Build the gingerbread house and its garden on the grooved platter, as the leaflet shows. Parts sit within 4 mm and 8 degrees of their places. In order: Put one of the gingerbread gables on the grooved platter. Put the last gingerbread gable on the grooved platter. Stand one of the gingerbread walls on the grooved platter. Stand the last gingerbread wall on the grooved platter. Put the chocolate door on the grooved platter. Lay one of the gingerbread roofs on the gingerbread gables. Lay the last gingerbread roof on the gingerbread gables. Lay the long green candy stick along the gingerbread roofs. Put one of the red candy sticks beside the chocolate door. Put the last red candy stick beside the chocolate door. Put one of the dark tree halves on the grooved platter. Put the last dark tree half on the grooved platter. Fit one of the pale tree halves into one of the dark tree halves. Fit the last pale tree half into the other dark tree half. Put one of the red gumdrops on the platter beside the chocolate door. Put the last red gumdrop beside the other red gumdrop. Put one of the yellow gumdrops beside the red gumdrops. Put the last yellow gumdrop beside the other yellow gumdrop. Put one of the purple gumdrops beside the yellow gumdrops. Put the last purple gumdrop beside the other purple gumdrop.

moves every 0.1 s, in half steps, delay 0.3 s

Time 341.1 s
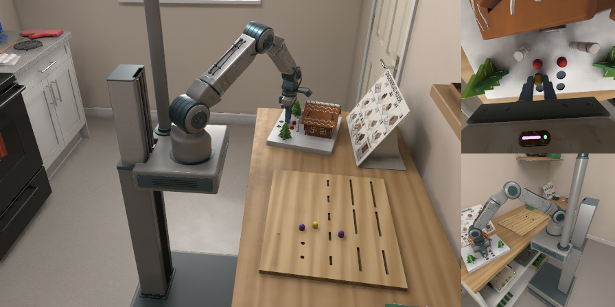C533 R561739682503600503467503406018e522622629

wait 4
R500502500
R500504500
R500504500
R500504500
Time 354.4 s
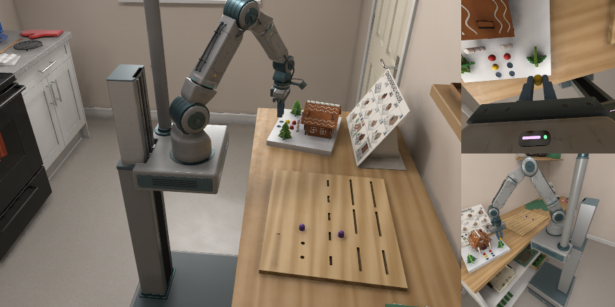C533 R550714652503600502467503406018e508593605

R512566535
R501576518
R500572511
R500558503
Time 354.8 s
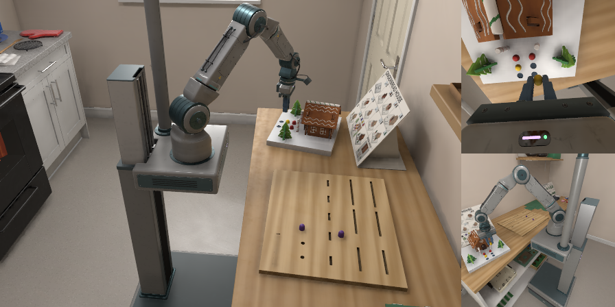C533 R557719668503600502467503406018e514604615

R501544499
R501530496
R500520497
hold
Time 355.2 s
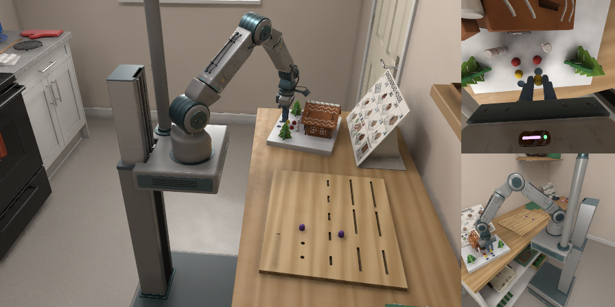C533 R557734671503600502467503406018e519612622

hold
hold
hold
hold
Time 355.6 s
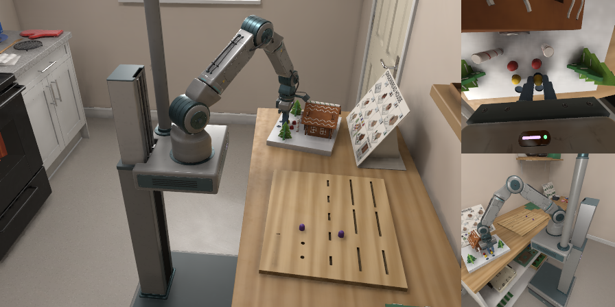C533 R557739671503600502467503406018e520615623

R501500499
hold
R503502500
hold
R500504500
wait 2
